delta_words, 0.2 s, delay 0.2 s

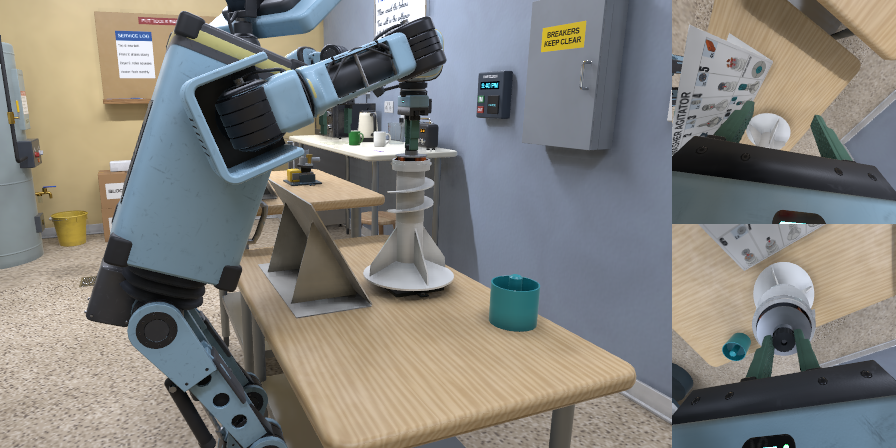R 190 117 1315, 0 100 0, -15 0 99, 29. L -1 94 1574, 0 100 0, 78 0 62, 80. Base. Camera 494, 0 24 97, 100 1 0

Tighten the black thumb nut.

R up 2 cw 3 close 5 L right 0 B500500500
